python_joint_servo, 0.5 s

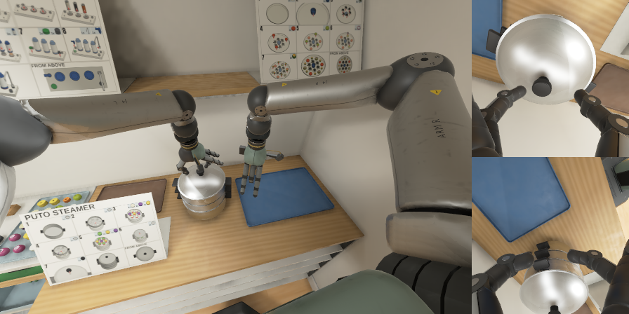R joints 119 38 -120 106 -73 18 6, 523 -219 293, 0 0 -100, -86 52 0, 39, tips 0 -29 129, 23 101 131, 0 28 131, -23 100 131. L joints 109 4 -111 76 -71 13 81, 622 -7 294, 18 -1 -98, -14 99 -4, 64, tips 0 42 145, 23 -102 130, 0 -40 147, -23 -102 129. Torso joints 888. Base. Head -17 41. Camera 137 -27 762, 72 -22 -66, -30 -96 0
right.servo_j([2.079, 0.661, -2.096, 1.857, -1.268, 0.322, 0.111])
right.gripper.move(0.039)
right.move_thumb(0.000, -0.029, 0.129)
right.move_index(0.023, 0.101, 0.131)
right.move_middle(0.000, 0.028, 0.131)
right.move_ring(-0.023, 0.100, 0.131)
left.servo_j([1.908, 0.078, -1.936, 1.332, -1.246, 0.233, 1.408])
left.gripper.move(0.064)
left.move_thumb(0.000, 0.042, 0.145)
left.move_index(0.023, -0.102, 0.130)
left.move_middle(0.000, -0.040, 0.147)
left.move_ring(-0.023, -0.102, 0.129)
torso.move(0.888)
base.move(0.000, 0.000, 0.000)
head.move(-0.301, 0.720)

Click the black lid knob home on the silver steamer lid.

right.servo_j([2.079, 0.661, -2.097, 1.854, -1.268, 0.323, 0.108])
right.gripper.move(0.069)
right.move_thumb(0.000, -0.043, 0.143)
right.move_index(0.023, 0.103, 0.128)
right.move_middle(0.000, 0.043, 0.146)
right.move_ring(-0.023, 0.103, 0.128)
left.servo_j([2.049, 0.279, -1.955, 1.715, -1.218, 0.315, 1.570])
left.gripper.move(0.065)
left.move_thumb(0.000, 0.043, 0.145)
left.move_index(0.023, -0.103, 0.129)
left.move_ring(-0.023, -0.102, 0.130)
